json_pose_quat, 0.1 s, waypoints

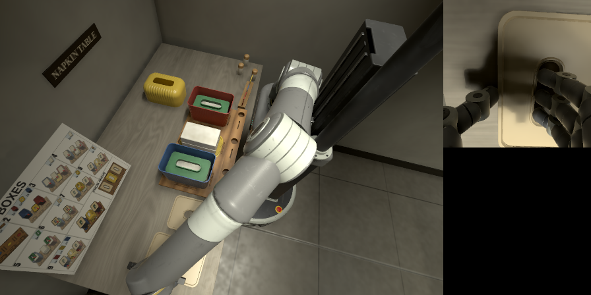R 310 629 29, 0 0 -100, -2 -100 0, 47, tips 0 -36 175, 30 34 178, 0 34 178, -30 34 178. Base. Camera 204 553 836, 7 -48 -88, -96 -26 7
{"arm": {"position": [0.310, 0.629, 0.029], "rotation": [0.000, -1.000, 0.010, -0.001], "gripper": 0.047, "thumb": [0.000, -0.036, 0.175], "index": [0.030, 0.034, 0.178], "middle": [0.000, 0.034, 0.178], "ring": [-0.030, 0.034, 0.178]}, "base": [0.000, 0.000, 0.000]}

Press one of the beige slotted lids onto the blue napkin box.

{"arm": {"position": [0.309, 0.629, 0.047], "gripper": 0.032, "thumb": [0.000, -0.027, 0.173], "index": [0.030, 0.030, 0.177], "middle": [0.000, 0.029, 0.177], "ring": [-0.030, 0.029, 0.177]}, "base": [0.000, 0.000, -0.001]}
